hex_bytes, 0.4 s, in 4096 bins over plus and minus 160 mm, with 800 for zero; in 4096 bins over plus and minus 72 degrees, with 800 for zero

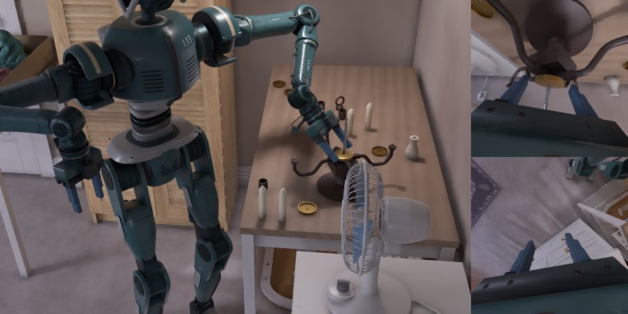R -384 858 1154, 7 100 -6, 58 1 81, 60. L 290 986 1543, 59 71 -40, 57 -1 82, 80. Base. Camera 1940, -2 54 84, 100 3 0

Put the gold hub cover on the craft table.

80080080080080080073B7F57FC86480080080045A800800800
